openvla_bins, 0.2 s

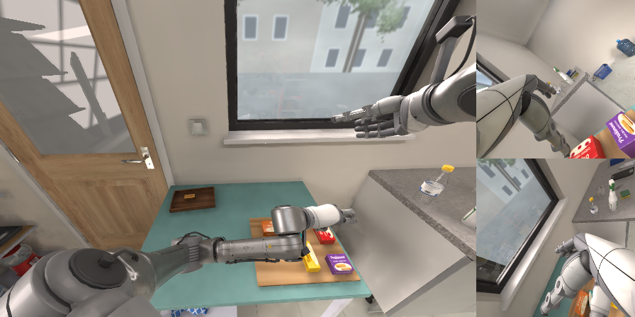R 280 -94 397, -53 -1 85, 85 7 53, 104, tips 9 -10 133, 25 112 135, 7 113 135, -11 113 131. L 344 238 568, 55 48 68, -81 50 30, 104, tips 9 10 133, 26 -113 135, 6 -113 135, -11 -43 72. Base. Camera 691, 0 -85 -52

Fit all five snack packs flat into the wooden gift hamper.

128 128 128 128 128 128 255 128 128 128 128 128 128 128 128 128 128 128 128 137 159 117 114 123 150 255 128 128 128 128 128 128 128 128 128 128 128 128 128 128 128
